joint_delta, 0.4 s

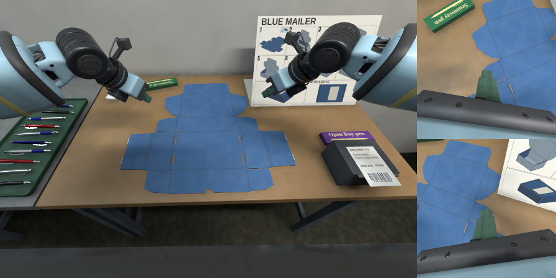R joints 114 46 -86 97 79 -62 21, 620 -187 983, 44 31 -84, 54 -84 -3, 0. L joints 110 45 -83 99 75 -66 23, 613 185 973, 43 -26 -86, -53 -85 -1, 0. Torso joints 418. Base. Head -1 52. Camera 183 -1 1318, 61 -1 -79, -1 -100 0

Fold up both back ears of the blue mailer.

R513365458306598260690500 L517384463322610285710501 T502 B500500500
